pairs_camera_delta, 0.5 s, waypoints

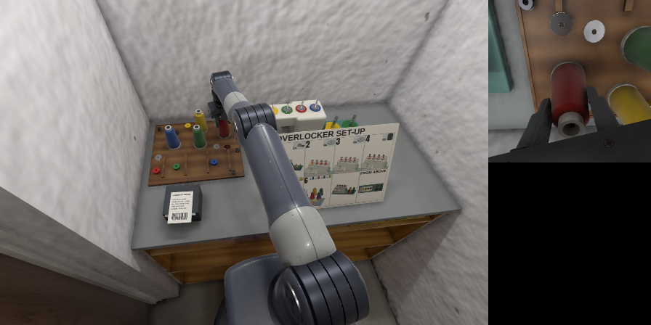R -90 -173 1029, -6 48 88, -92 32 -23, 44. Base. Head -7 54. Camera 817, 0 -59 -81

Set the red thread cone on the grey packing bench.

position x=+3 y=-8 z=-31 grip=-10 | base forward=+0 left=+0 turn_left=+0.0 | head pan=+0.0 tilt=-0.1
